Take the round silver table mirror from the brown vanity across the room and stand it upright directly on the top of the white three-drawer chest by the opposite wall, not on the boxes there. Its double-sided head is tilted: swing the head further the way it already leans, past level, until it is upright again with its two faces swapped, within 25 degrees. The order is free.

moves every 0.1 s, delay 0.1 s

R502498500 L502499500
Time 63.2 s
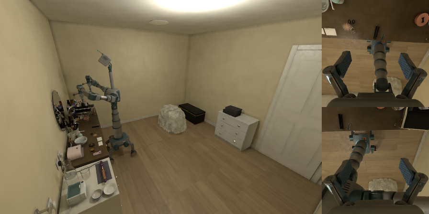C522 R206651782500600500447500585096e191634850 L216669700500600501448499585096e280634656

L500503501500501502500
L496509502499503506496
R502499499 L492517504498506509500
L489523505498508512500
L487527506498509515500
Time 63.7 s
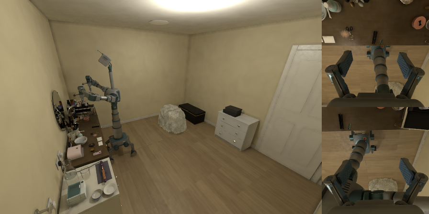C522 R206651782500600500447500585096e191634850 L213675701491600499453496588092e280636655

L486528506498509516495
L486529506498509516500
L485529506497509516500
L485529506497509516500
L485529507498510516495
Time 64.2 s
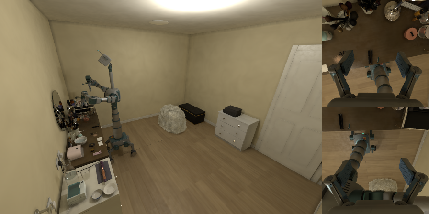C522 R206651782500600500447500585096e191634850 L203693705460592498473490596087e282648650

L486529507498510516500
L487528508497509516500e502522495
L486528508497509517500
L484528509498509517495
L484531509498510516500
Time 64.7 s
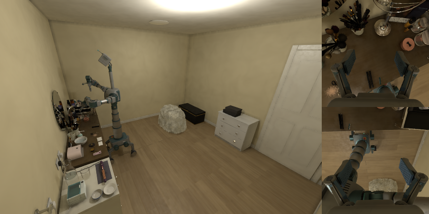C522 R206651782500600500447500585096e191633850 L194709710436576503493490599077e282661648

L483532509497510516500
L481535509497509516497
L478538509498509516495
L480534507498508514500
L484525505498506510500
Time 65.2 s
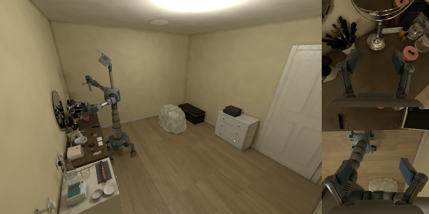C522 R206651782500600500447500585096e191633850 L184727714420559511511495599072e281678650

L486519506499504508500e506549512
L486517507500504507500e518577522
L483523504499503505500e520585536
L474529501499501505500e511570546
L469535503e497548546
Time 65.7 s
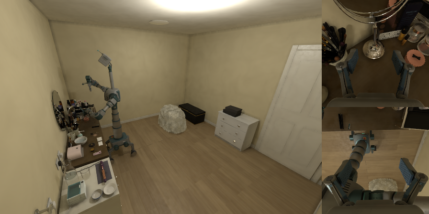C522 R206651782500600500447500585096e191634850 L172741718414549517519499598072e286715665

L468532504
L473526504e483510528
L481519503
L490512502
L496503500
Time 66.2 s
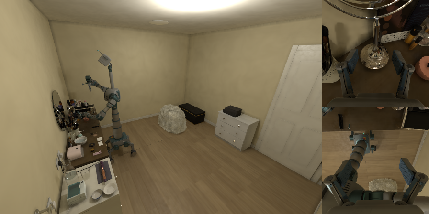C522 R206651782500600500447500585096e191634850 L159754720414548517519500598072e280721679

L500499499
hold
hold
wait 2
L502497499
hold
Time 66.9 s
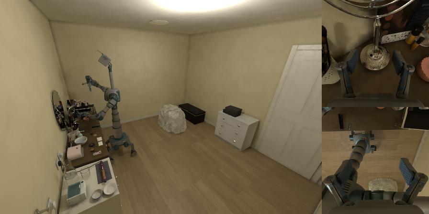C522 R206651782500600500447500585096e191634850 L159754720414548517519500598072e279721679

hold
L502498500
hold
L500499500500500500494
L494502502
L486506504500500500487
L481509504
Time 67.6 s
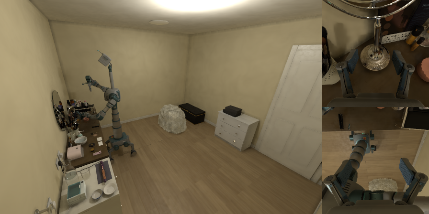C522 R206651782500600500447500585096e191634850 L157755720414548517519500598072e276720681

L479509504500500500480
L479509504
L481509504500500500493
L484508503
L488505502
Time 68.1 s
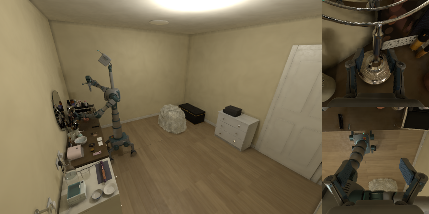C522 R206651782500600500447500585096e191634850 L146761722414548517519500598048e268717689

L495501501
L500499500500500501500
hold
L502498499500500500460
L502498500500500500460
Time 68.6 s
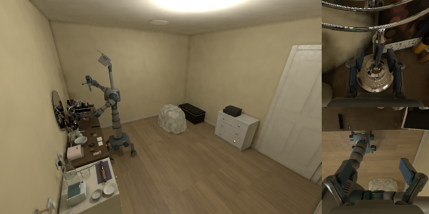C522 R206651782500600500447500585096e191634850 L142763723413547517519500598048e264715693

L502498500500500500460
L502498500500500500465
hold
hold
hold
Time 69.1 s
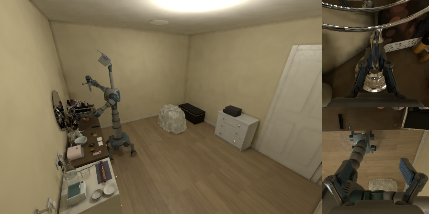C522 R206651782500600500447500585096e191634850 L142763723414547517519500598013e264715693

hold
L504486502
L507474504
L510459505
L515450504
L520446503501502501500
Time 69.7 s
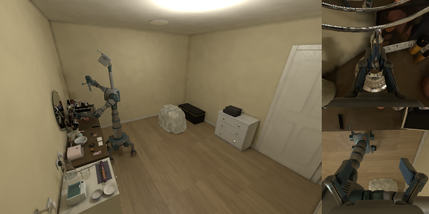C522 R205651782500600500447500585096e191633850 L145752723414549516518500598013e268714685

L524448503501503502500e510492476
L528451502500503502500
L531454502500503501500
L531454501501503501500
L531454501501503502500
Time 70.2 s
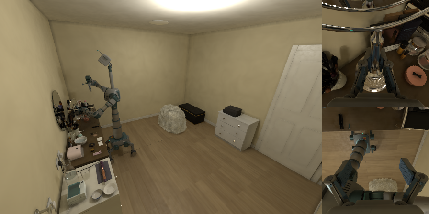C522 R206651782500600500447500585096e191633850 L159729724415549519522500598013e275709671

L532454498500503502500
L534456494500503501500
L535461485500503501500
L534470477500503501500
L532477471e530489473
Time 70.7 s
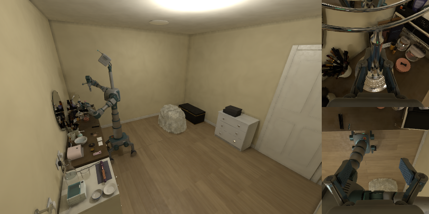C522 R206651782500600500447500585096e191633850 L175710721415548523526500597013e282702660

L529482470500502501500
R502498500 L522486475
L514487483
L508491492
hold
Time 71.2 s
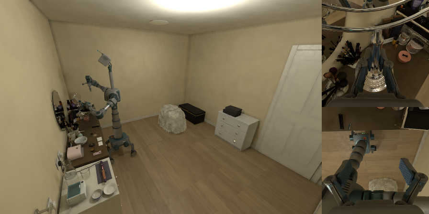C522 R206651782500600500447500585096e191634850 L188703707416548525529500596013e297696648

hold
hold
hold
hold
L503496501
hold
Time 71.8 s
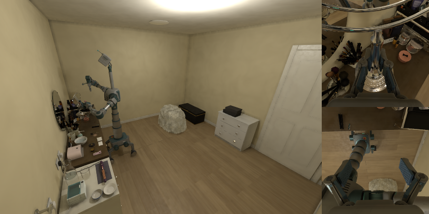C522 R206651782500600500447500585096e191634850 L188702707416548525529500596013e297696648

hold
hold
B500501501
B498504503
B496508506
L504496499 B495512509
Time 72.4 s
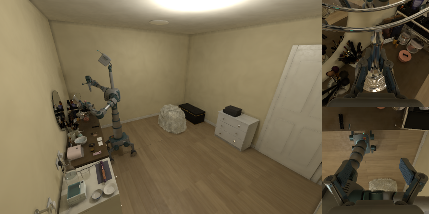C522 R206651781501600500446500584096e192634848 L190703706416548524528500596013e300696647

B493516512
B491521515
B490525518
B488528521
B486531524
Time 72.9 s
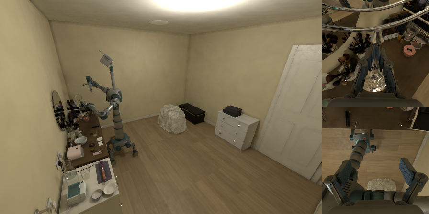C522 R217651767500600500441500581096e198633833 L205702691414548519522500598013e319696639

B484535527
B482539530
B480542532
B479546535
B478549537
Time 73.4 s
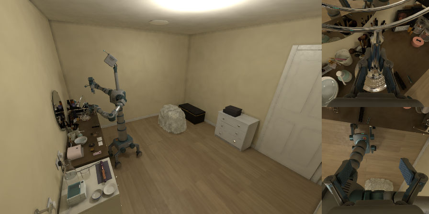C522 R239651745500600500432500574096e212633808 L235702668413548509511500599013e354696630

B477551539
B475554541
B473556543
B472558545
B472561547
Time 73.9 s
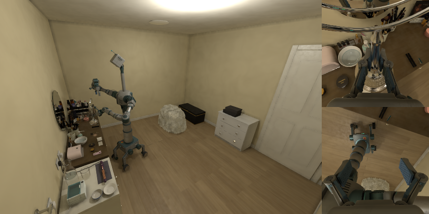C522 R268651721500600500423500564096e230633784 L276703645412548497497500600013e393696624

B471563548
B470564549
B469565550
B468566551
B468567552
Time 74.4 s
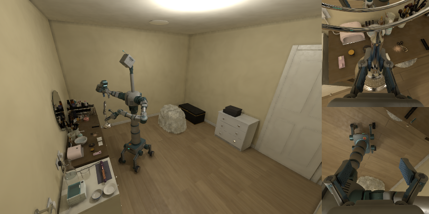C522 R312651696500600500412500548096e262633751 L333703622414548481478500598013e451696624

B468568552
B467568552
B467568552
B467568553
B468568553
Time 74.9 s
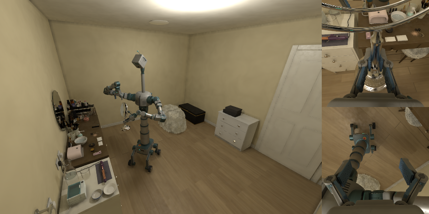C522 R367651678500600500404500528096e311634720 L404702611420548463458500591013e525696640

B468568552
B469566550
B469565550
B469563549
B470562548
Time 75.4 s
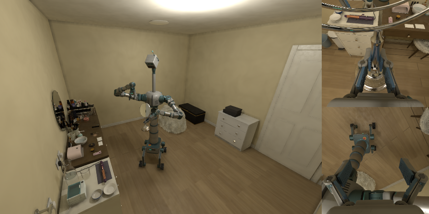C522 R414651673500600501401500511096e347634705 L462702613428548449443500582013e570696659

B472560547
B473559545
B474556543
B475554541
B476552540
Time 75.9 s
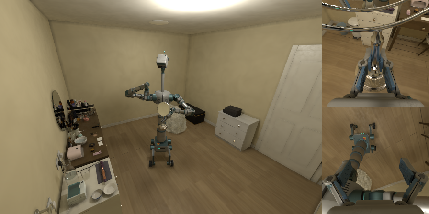C522 R460651675500600500400500494096e389634696 L518702625438548438429500571013e617696689

B477549537
B479546535
B480543533
B482539530
L498497501500500500500 B484535527
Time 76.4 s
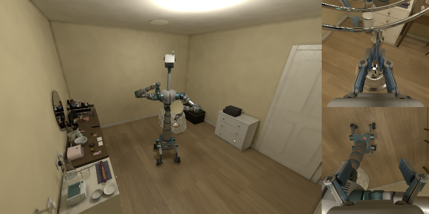C522 R499651684500600500402500480096e429634694 L563702642447547430420500560013e655696724

B486532524
B487529522
B489525519
B491521516
B493516512
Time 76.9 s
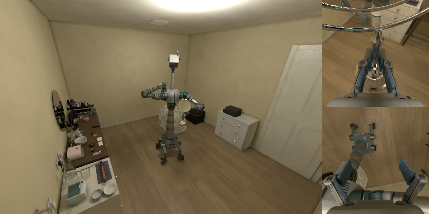C522 R519651691500600500404500472096e448634695 L586702654453547426415500553013e671696743

L497497501 B494512509
B496508507
B498504504
B501502502
B504501503
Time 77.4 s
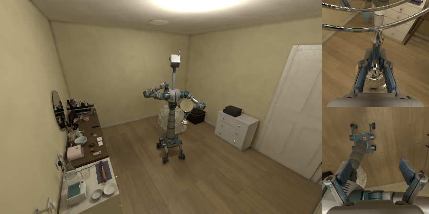C522 R524651693500600500405500470096e453634696 L592702658454547425414500552013e675697748

B508502506
B512504510
B516506514
B520507518
B524508521
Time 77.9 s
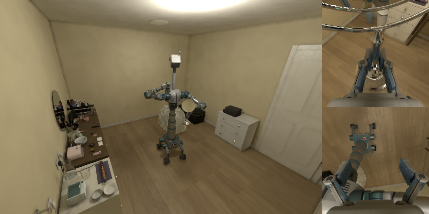C522 R531651685500600500406500466096e462634685 L601702653458548423412500548013e681696748

B527509525
B530510528
B534511531
B538513534
B542514538
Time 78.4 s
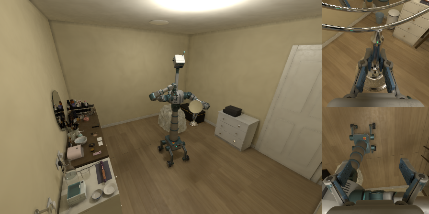C522 R550651671500600500410500457096e479634667 L623702646466548419408500539013e692696747

B544515540
B547517543
B550518546
B552519548
B555520550
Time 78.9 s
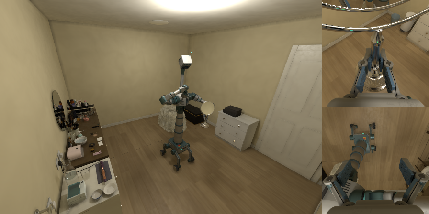C522 R590651649500600500419500441096e524633630 L666702637481548414402500522013e717696750

B558521552
B560522555
B562523558
B563523558
B566524560
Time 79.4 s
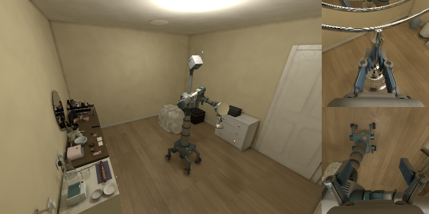C522 R634651634500600500431500427096e567633605 L711703636497548412400500503013e738696756

B567525561
B568526563
B570526564
B569526564
B571527566
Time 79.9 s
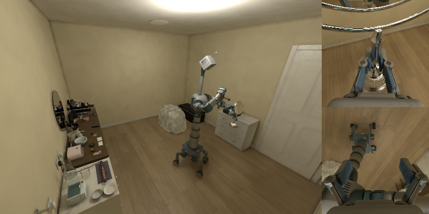C522 R693651627500600500450500413096e633633584 L767703647518548414402500480013e765696770

B571527566
B571527565
B571527565
B572527566
B571527566
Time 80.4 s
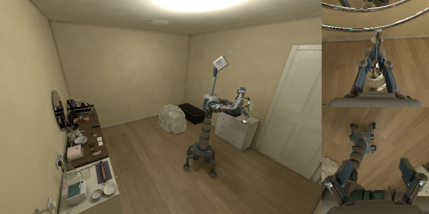C522 R755651635500600500473500404096e707633579 L821702673538548421410500456013e789696792

B570527565
B569526563
B569525563
B567525562
B565524560
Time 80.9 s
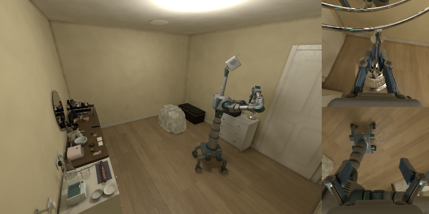C522 R811651658500600500497500400096e780633591 L867702711556548432423500436013e807696818

B564524559
B561523556
B560522555
B558521553
B556520551
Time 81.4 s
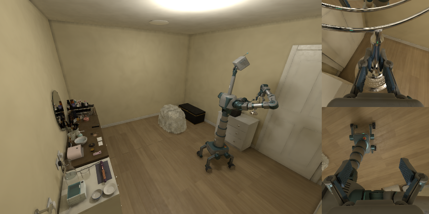C522 R859651692500600500521500402096e850633623 L901702756570548447440500420013e819696849

B553519549
B550518546
B548517544
B545516541
B541515538
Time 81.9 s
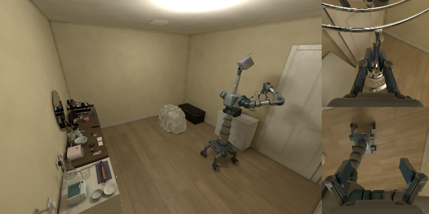C522 R886651721500600500536500407096e884634648 L918702791578548459454500411013e821696868

L497496500 B538513534
B534512531
B531511529
B527509525
B524507521
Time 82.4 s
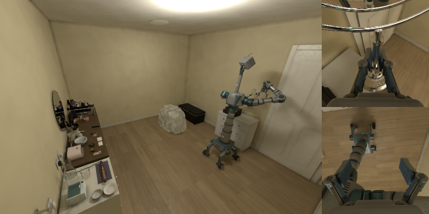C522 R905651748500600500548500412096e915634678 L927702821583548470465500406013e822696887

B520506518
B516506515
B512504511
B508503507
B505501504
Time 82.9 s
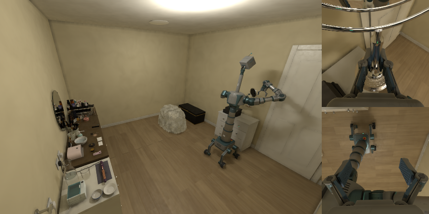C522 R911651759500600500552500414096e924634689 L929702833584548474470500405013e821696893

hold
hold
hold
hold
hold
